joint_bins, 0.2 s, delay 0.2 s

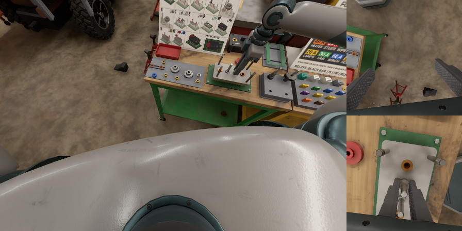R joints 84 73 -91 119 86 -85 -20, 487 -421 59, 0 0 -100, -92 40 0, 19. L joints 107 39 -89 84 -78 103 -133, 657 267 295, 0 0 -100, 0 100 0, 128. Torso joints 676. Head -10 69. Camera 110 -10 548, 35 -6 -93, -17 -98 0

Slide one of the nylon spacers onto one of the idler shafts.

128 128 128 128 128 128 128 66 128 128 128 128 128 128 128 255 128 128 128
